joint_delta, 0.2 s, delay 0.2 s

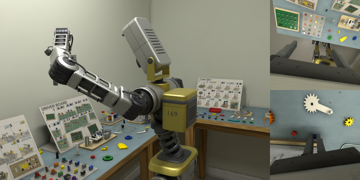R joints 76 67 -106 50 -70 60 137, 441 -588 19, 10 4 -99, -36 93 0, 11. L joints 134 44 -97 86 -58 115 -133, 403 236 463, 0 0 -100, 0 -100 0, 110. Torso joints 448. Base. Camera -470 1035 629, 52 -83 -19, -85 -52 -2

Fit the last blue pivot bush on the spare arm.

R527516501525481520513489 L500501500501500500500500 B500500500
